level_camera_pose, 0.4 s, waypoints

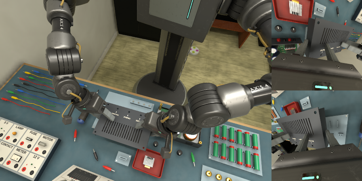R -131 585 238, 44 89 -15, -84 46 27, 59. L 29 581 184, -45 88 15, -83 -48 29, 58. Base. Camera 719, -1 85 53, 100 2 0
R467646309544589485416546527059 L507645296455588515417452529058 B500500500

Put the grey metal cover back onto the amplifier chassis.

R480646310549586485418551525055 L513644299450585517420447529055
